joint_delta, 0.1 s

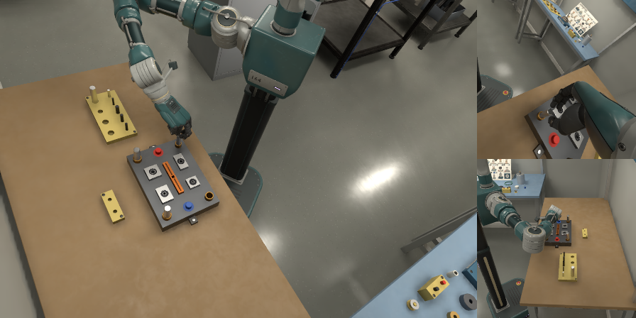R joints 65 89 -77 134 109 -53 -48, 320 -186 119, 0 2 -100, 13 99 2, 19, tips 14 30 124, 24 61 125, 6 67 125, -10 42 57, -22 41 52. Torso joints 731. Base. Camera 934 80 980, -58 -4 -81, -37 91 21

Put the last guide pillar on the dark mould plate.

R511551520475552483475510t501494500i500508500m500505500r500499506l501498504 B500500500
